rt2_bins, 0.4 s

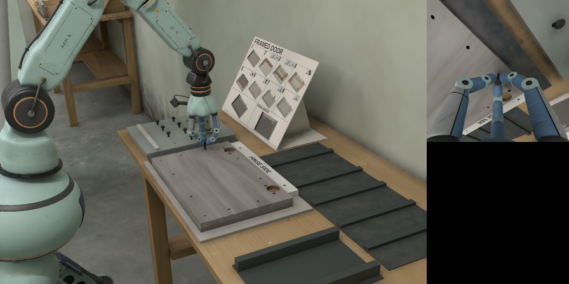R 447 12 52, 0 -1 -100, 97 26 0, 9, tips 0 -12 146, 11 6 146, -11 6 146. Base. Camera -71 -1340 699, 34 84 -41, 92 -40 -5

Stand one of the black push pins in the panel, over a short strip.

0 128 129 126 128 128 128 255 128 128 128 128 128 128 127 127 129 128 128 128
